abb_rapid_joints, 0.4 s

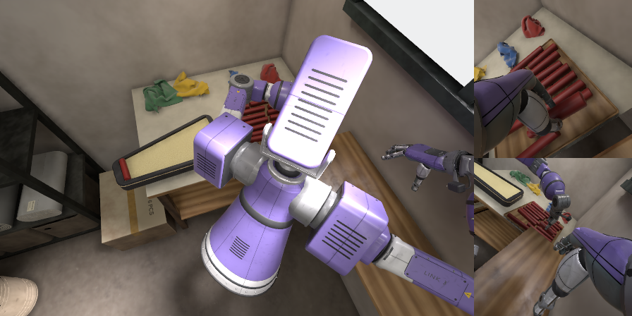R joints 69 93 -16 124 125 -79 -24, 331 -271 372, 0 0 -100, 47 88 0, 96, tips 15 -12 123, 21 106 124, 4 106 125, -13 107 122. L joints 101 32 -89 103 60 -99 122, 497 101 127, -15 -20 -97, -60 -76 25, 11, tips 15 -29 124, 15 -65 126, 6 -45 63, -10 -43 56. Torso joints 453. Base. Camera -229 -63 1006, 41 30 -86, 60 -80 0
T_ROB_R: MoveAbsJ [69.1,93.3,-15.8,124.5,125.4,-79.2,-23.6], vmax, fine, tool0;
T_ROB_R: g_MoveTo 96.0;
T_ROB_R: Set_thumb [15.0,-12.0,123.1];
T_ROB_R: Set_index [21.1,105.7,124.2];
T_ROB_R: Set_middle [4.0,106.2,125.3];
T_ROB_R: Set_ring [-12.5,106.7,121.6];
T_ROB_L: MoveAbsJ [101.1,32.0,-88.5,103.0,59.6,-99.2,121.9], vmax, fine, tool0;
T_ROB_L: g_MoveTo 11.2;
T_ROB_L: Set_thumb [14.5,-28.5,123.9];
T_ROB_L: Set_index [15.0,-64.7,125.7];
T_ROB_L: Set_middle [6.1,-44.7,62.9];
T_ROB_L: Set_ring [-9.9,-42.6,55.8];
Set_torso [453.4];
Set_base [0.0,0.0,0.0];

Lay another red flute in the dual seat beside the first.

T_ROB_R: MoveAbsJ [69.0,93.5,-16.1,124.5,125.3,-78.9,-23.8], vmax, fine, tool0;
T_ROB_L: MoveAbsJ [101.0,49.9,-88.6,111.5,59.8,-90.7,105.5], vmax, fine, tool0;
T_ROB_L: g_MoveTo 0.0;
T_ROB_L: Set_thumb [15.1,-37.2,121.6];
T_ROB_L: Set_index [16.3,-55.4,123.4];
T_ROB_L: Set_middle [6.0,-44.8,63.0];
T_ROB_L: Set_ring [-9.9,-42.7,55.7];
Set_torso [454.6];
Set_base [-0.3,0.0,0.0];
